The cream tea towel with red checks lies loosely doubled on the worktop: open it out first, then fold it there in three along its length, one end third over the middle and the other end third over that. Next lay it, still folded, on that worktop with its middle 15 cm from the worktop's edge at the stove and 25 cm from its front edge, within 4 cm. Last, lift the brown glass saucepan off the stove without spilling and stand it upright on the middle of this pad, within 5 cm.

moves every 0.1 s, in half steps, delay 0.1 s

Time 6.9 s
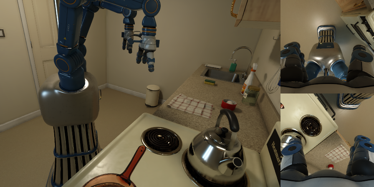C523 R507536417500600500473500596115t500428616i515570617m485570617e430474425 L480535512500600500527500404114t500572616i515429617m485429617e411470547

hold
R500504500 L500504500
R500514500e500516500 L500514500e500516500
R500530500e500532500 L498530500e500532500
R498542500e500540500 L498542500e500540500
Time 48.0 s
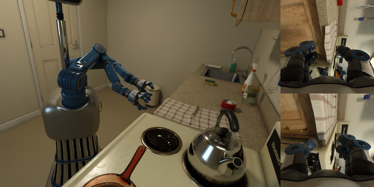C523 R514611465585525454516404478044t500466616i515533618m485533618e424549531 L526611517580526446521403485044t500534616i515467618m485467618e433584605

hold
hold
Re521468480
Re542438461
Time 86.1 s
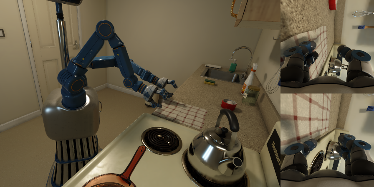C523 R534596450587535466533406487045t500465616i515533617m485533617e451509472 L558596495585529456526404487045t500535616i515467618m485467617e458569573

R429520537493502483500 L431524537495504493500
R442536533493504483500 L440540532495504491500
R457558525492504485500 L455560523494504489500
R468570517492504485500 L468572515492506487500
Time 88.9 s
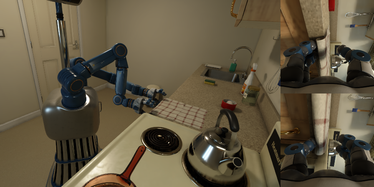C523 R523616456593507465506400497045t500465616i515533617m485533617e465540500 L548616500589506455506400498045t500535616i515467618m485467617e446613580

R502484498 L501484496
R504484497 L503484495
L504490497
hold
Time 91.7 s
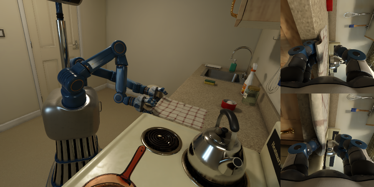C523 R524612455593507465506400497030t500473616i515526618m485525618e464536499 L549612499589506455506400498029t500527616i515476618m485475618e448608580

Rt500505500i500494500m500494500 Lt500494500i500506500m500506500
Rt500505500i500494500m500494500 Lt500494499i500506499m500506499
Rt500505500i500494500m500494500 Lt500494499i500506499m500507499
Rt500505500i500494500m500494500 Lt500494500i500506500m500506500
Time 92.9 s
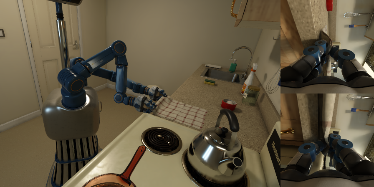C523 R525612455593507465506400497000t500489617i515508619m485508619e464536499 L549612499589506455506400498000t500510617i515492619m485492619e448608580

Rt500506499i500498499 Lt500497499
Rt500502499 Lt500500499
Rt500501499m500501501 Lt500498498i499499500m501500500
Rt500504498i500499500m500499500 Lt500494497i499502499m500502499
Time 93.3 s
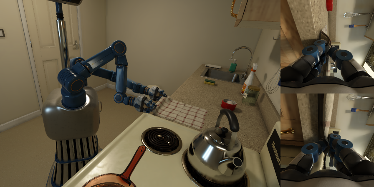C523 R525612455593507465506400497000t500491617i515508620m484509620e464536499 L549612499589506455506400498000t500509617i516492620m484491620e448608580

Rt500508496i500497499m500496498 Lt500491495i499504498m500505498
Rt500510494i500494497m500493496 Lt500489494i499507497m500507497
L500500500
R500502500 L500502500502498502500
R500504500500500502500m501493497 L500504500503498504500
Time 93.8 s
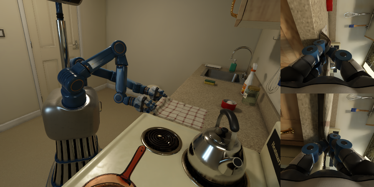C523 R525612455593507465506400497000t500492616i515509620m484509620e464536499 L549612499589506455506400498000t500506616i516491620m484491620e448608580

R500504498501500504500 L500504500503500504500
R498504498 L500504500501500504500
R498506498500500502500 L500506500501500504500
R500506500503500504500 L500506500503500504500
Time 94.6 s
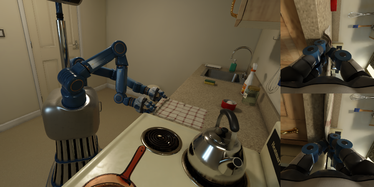C523 R525615455593511465510401496000t500493616i516509620m483508620e465536498 L549614499589513456512401495000t500506616i516491620m483492620e450603581

R500504500500500502500 L500510500503500504500
R498500500501500504500 L500510500503500506500
L500510500
R500500498 L498510500
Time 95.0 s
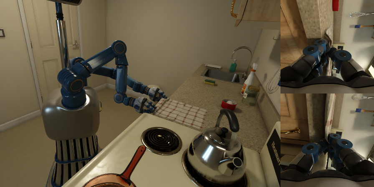C523 R524615455593513465513401496000t500493616i516509620m483508620e464535498 L549615499588516456514401493000t500506616i517492620m482493619e451600581

L498510500
R498500500 L500510500
L498502502
hold
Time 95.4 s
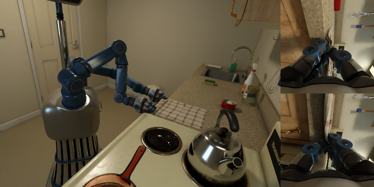C523 R524616455593514465513401496000t500493616i516509620m483508620e464535498 L549616499588517456515401493000t500506616i517492620m482493619e450601581

hold
hold
R492490503503500506500 L492488503503500504500
R485478506506500511500 L487474506505500509500
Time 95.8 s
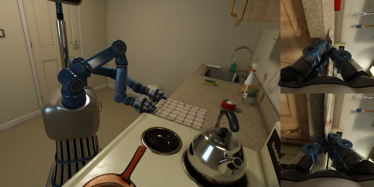C523 R524615456593515465514401495000t500493616i516509620m483508620e464535498 L549617500588518456516402493000t500506616i517492620m482493619e450601582

R481468509506502515500 L483464509506502511500
R481466509507502517500 L481464511506502513500
R483472509504500516500 L485468510506500513500
R487480506504500512500 L489476506505500509500
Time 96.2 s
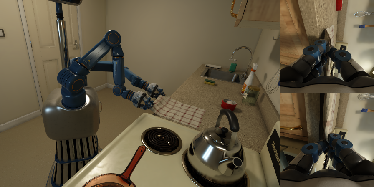C523 R520609458590527466525404490000t500493616i516509620m483508620e456522492 L545609502586527456524404488000t500506616i517492620m482493619e451587586

R492490503 L492488503
R498496500
hold
L502498500
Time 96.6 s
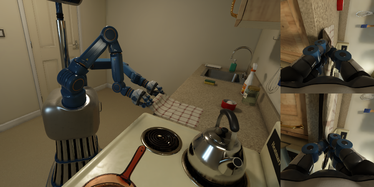C523 R519607458589531466529405489000t500493616i516509620m483508620e452516489 L544607502585530457527405486000t500506616i517492620m482493619e451579587

L500498500
hold
R498496500 L498496502500500502500
R494486503503502504500 L495486505501502504500
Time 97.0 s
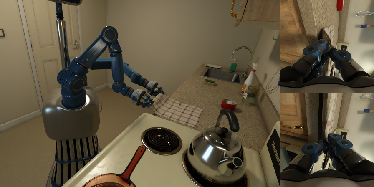C523 R519607458589531466529405489000t500493616i516509620m483508620e452516489 L544607503585531457527405486000t500506616i517492620m482493619e451579587

R489472506503504508500 L489472506503502506500
R483460509504504512500e445452472 L483460511505504509500
R481452509506504513500e431446462 L482452513506504511500
R479448511506504513500e428448453 L482448513508504511500
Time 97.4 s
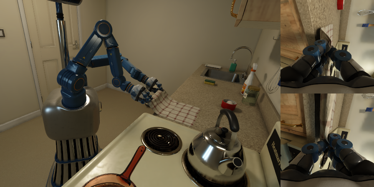C523 R517601460586536465533407487000t500493616i516509620m483508620e444509485 L542601504583535456531406484000t500506616i517492620m482492619e450569588

R479448511506504515500 L482450513508506513500
R482450513506506515500 L482450513506506513500
R482454513504506514500 L482452515506504511500
R485462510504504510500 L486460512505502509500
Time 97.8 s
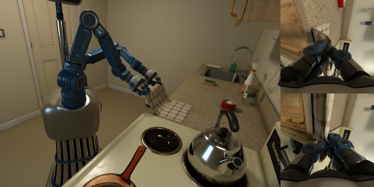C523 R512589463580548464544413480000t500493616i516508620m483508620e429499474 L537589507577546455540411477000t500506616i517492620m482492619e445547586

R491474505503502508500 L491470507505502507500
R496486501 L497484505
hold
hold
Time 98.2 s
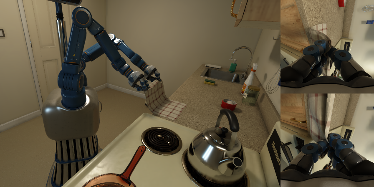C523 R511584464577553464548415478000t500493616i516508620m483508620e422496467 L536584508574550455543413474000t500506616i517492620m482492619e440533581

hold
hold
hold
R502498498 L502498500
R511494492500498502500 L511494494500498500500
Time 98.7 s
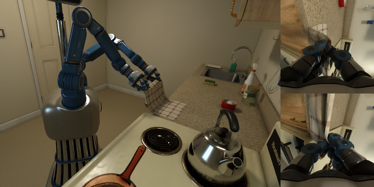C523 R511584464577553464548415478000t500493616i516508620m483508620e422496467 L536584508574550455543413474000t500506616i517492620m482492619e440533581

R524488484501496504500 L524488486500496502500
R537482476503492504500 L537482478501492504500
R548478470503492504500 L546478473502490502500
R552482468503494504500 L552482470502492502500
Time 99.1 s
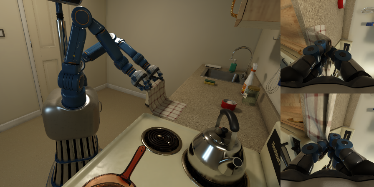C523 R516581462577555467550416479000t500493616i516508620m483508620e423495463 L541581506575551458545414476000t500506616i517492620m482492619e443531575

R554488469501494504500 L554488471500494500500
R556496469 L554496471
R554502467500498500500 L554504469499498496500
R552514468 L552514470497500496500
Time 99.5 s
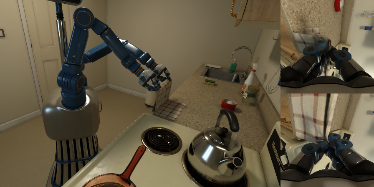C523 R528579455577557471553418480000t500493616i516508620m483508619e429497462 L553579499576552461546414477000t500506616i517492620m482492619e450536565

R548524470 L548522472497500494500
R545534475 L543532477497500494500
R539540478500500498500 L537542480497500494500
R533546479 L535548480497498494500
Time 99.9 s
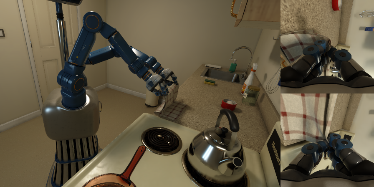C523 R539584448577557471553418480000t500493616i516508620m483508619e440501464 L564584492578549460544413479000t500506616i517492620m482492619e458545557

R531550481499498496500 L531550481497498494500
R526556484 L526552484497500494500
R520558487499500496500 L521558489497500494500
R517558491 L517558491497500494500
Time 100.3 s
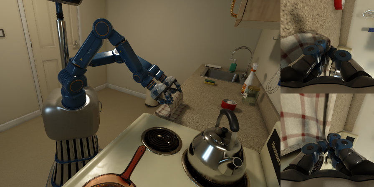C523 R546596444578555471552417481000t500493616i516508620m483508619e452507462 L571596488580545460540411481000t500506616i517492620m482492619e463555550

R513558492499500496500 L513554494499500494500
R507546493 L509542495499500496500
R506530497 L506528497497500496500
R502514498 L502512500
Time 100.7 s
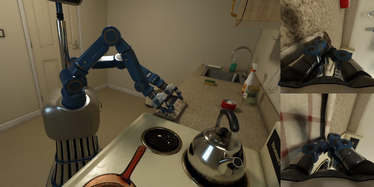C523 R549608442579553470550415481000t500493616i516508620m483508619e462515461 L574608487581542459537409482000t500506616i517492620m482492619e465565547

L500504502
hold
hold
R496482501 L498482502500500502500
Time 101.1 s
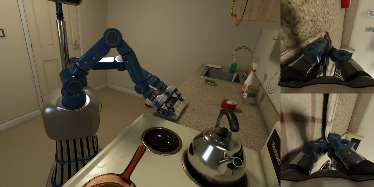C523 R550610442579553470550415481000t500493616i516508620m483508619e463516461 L574609486582540459536408482000t500506616i517492620m482492619e465568547

R494464503 L496464503503500504500
R490446504500500502500 L490444504503500504500e490450502
R486434504501500504500 L487434506503500506500
R479434511501500504500 L478434514503500506500
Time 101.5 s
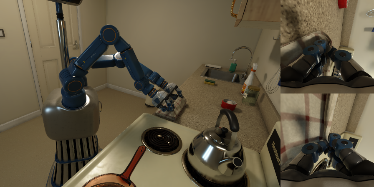C523 R548602443579554471550416481000t500493616i516508620m483508619e458512461 L573602487581542459538409481000t500506616i517492620m482492619e464561546

R468440517501500504500 L467438519503500506500
R455446523 L456446527503500506500
R448454528500500502500 L448454530503500506500
R444466531 L442466533503500506500
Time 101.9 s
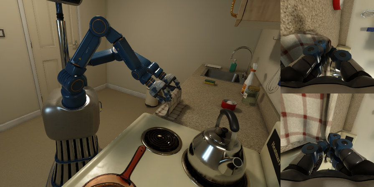C523 R542589447578556471553417481000t500493616i516508620m483508619e445503462 L567589491579546460542411480000t500506616i517492620m482492619e460548553

R442480531 L440478534503500504500
R442498531500502498500 L440496534
R448512528499502496500 L444512531500500502500
R459516523497500496500 L457516525
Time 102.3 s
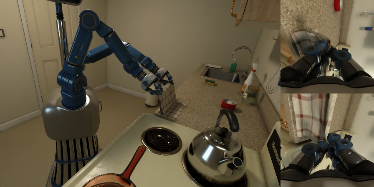C523 R531584453578556471553417480000t500493616i516508620m483508619e434498461 L556584497578549461544413478000t500506616i517492620m482492619e452536563

R474512514 L473512518
R487506506 L485508508
hold
hold
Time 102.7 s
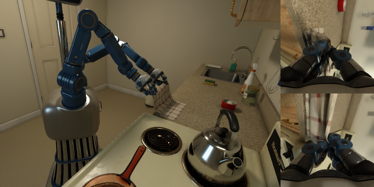C523 R523587458579554471551416481000t500493616i516508620m483508619e432498461 L548587502578549461544413478000t500506616i517492620m482492619e448536570

hold
hold
hold
R485494506500502498500 L487494508500502500500
R470490515500506498500 L472490516500504500500
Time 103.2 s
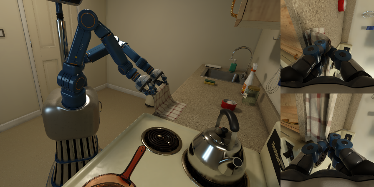C523 R523587458579554471551416481000t500493616i516508620m483508619e432498461 L547587502578550461544413478000t500506616i517492620m482492619e448536570

R461486522500508498500 L459486523500506500500
R459486525500508498500 L457486525500508500500
R465490520498506498500 L465490522500508500500
R474494512498506500500 L474496514500506500500
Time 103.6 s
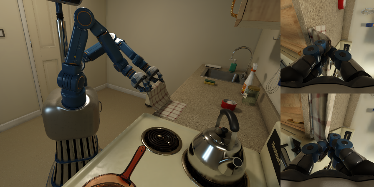C523 R514584463578553466548415479000t500493616i516508620m483508619e427496461 L539584507576549457543413476000t500506616i517492620m482492619e442532575

R485502506 L485502508
R496508501 L494508503
R507512495500498500500 L506512497
R517514489500496500500 L517514491500496500500
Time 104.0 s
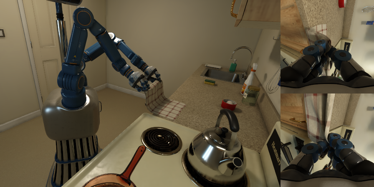C523 R512585464577553464548415478000t500493616i516508620m483508619e425496463 L536585508575549456543413475000t500506616i517492620m482492619e440531579

R530516483500494502500 L530514483500492500500
R537516478502492502500 L537516478500492500500
R533514479502492502500 L533514481500492500500
R526510484500492502500 L524508486500494500500
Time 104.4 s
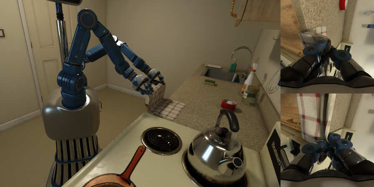C523 R517588461578554468549416480000t500493616i516508620m483508619e430497464 L542588505577550459544413477000t500506616i517492620m482492619e446536575

R513506492 L511504494
hold
hold
hold
hold
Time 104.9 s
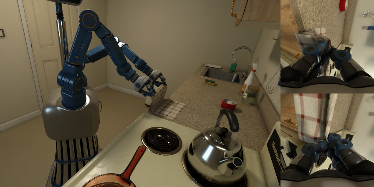C523 R521590459579554471551416481000t500493616i516508620m483508619e433498463 L546590503578550461544413478000t500506616i517492620m482492619e448538572

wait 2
R511500492 L513500492
R526502484 L526502486
R537506478500500502500 L537506478
R541508475 L543508475
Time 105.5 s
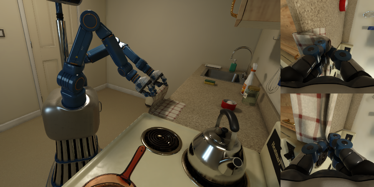C523 R524590457579554471551416481000t500493616i516508620m483508619e435499464 L548590501577550461544413478000t500506616i517492620m482492619e450539570

R540512473 L543510475500500498500
R541516475 L541514477
R541520477 L541518477497498496500
R539522476 L539520478497498494500
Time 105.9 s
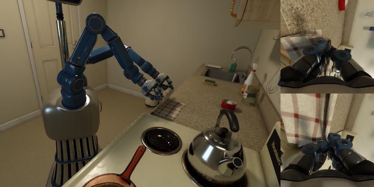C523 R533593452578555470551416481000t500493616i516508620m483508619e442502465 L558593496578549461544413478000t500506616i517492620m482492619e456543560

R537526476 L537524480497500492500
R535528478500500498500 L537528480497500492500
R533532481 L535532480497500494500
R531534481500500498500 L533532481497500494500
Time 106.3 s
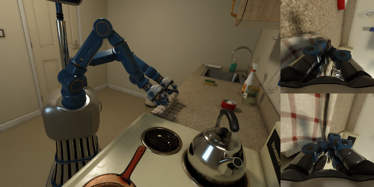C523 R540598447578555470551416481000t500493616i516508620m483508619e451507465 L565598491580545460541411480000t500506616i517492620m482492619e461553554

R529536481 L532534483
R528536484500500498500 L530534483499500496500
R522530486 L524528486499500496500
R515520490500498498500 L517520491
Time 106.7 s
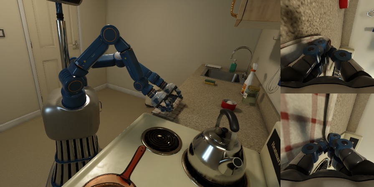C523 R548606443579553470550415481000t500493616i516508620m483508619e461514464 L574606487581542459537409481000t500506616i517492620m482492619e465562545

R507510495 L508508497
hold
hold
hold
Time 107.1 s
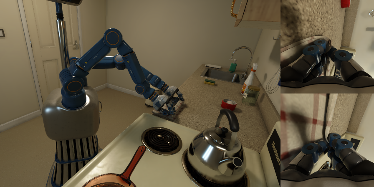C523 R551609442580553470549415482000t500493616i516508620m483508619e464517463 L576609485582541459536409482000t500506616i517492620m482492619e465565541

hold
R498498498
R498502498 L498504500
R498510500 L498512500
R494512503 L493516505
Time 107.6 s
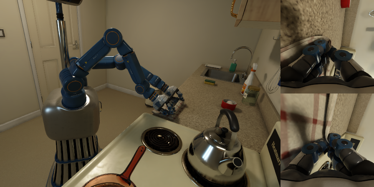C523 R551609442580553471549415482000t500493616i516508620m483508619e464517463 L576610485582541459536409482000t500506616i517492620m482492619e465565541

R489508506 L487510508
R483504509 L481502511
R481504509 L481502511
R483504509 L481502511
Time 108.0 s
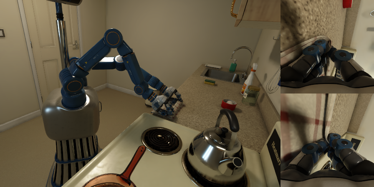C523 R549611443580553471549415482000t500493616i516508620m483508620e464517463 L573611487582541459537409482000t500506616i517492620m482492619e465568547

R481504509 L481502511
R481504509 L481502511
R483504509 L481502511
R487504508 L485500508498500498500
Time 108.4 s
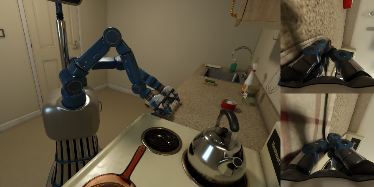C523 R545611445580553471549415482000t500493616i516508620m483508620e462516464 L569611489582541459537409482000t500506616i517492620m482492619e464569555

hold
R496504501 L500502500500500500500
hold
hold
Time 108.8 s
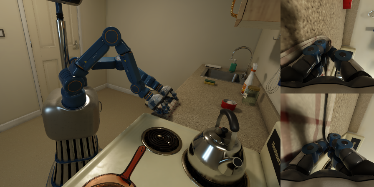C523 R544611446580553471549415482000t500493616i516508620m483508620e461515465 L567611490582540459536408482000t500506616i517492620m482492619e464570558

hold
hold
hold
R498502500i499494497m502495497 L500500500t500492495
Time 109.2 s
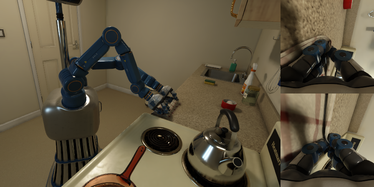C523 R543611446580553471549415482000t500493616i516508620m483508620e461515465 L567611490582541459536409482000t500506616i517492620m482492619e464570558

R498500500t500498499i499502500m502503500 L500498500t500501498i498498500m503497500
R500498498t500483501i499516500m502516500 L500496500t500516501i498484501m503483501
R500496498t500474500i499524498m502525498 L500494500t500527500i498476498m503475498
R498498500t500473500i499523498m502525497 L502494500t500524500i498475497m502475497
